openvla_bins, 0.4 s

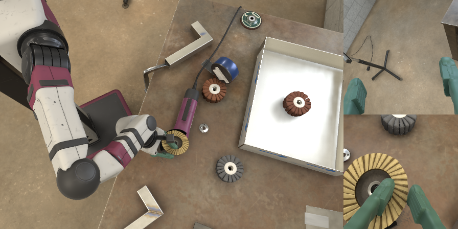R -3 129 870, 58 43 69, -40 89 -21, 20. L -337 -662 753, 48 -34 81, 47 88 9, 100. Camera 1000, 2 -31 -95

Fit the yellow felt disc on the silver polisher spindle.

128 132 134 128 128 128 0 128 128 128 128 128 128 255
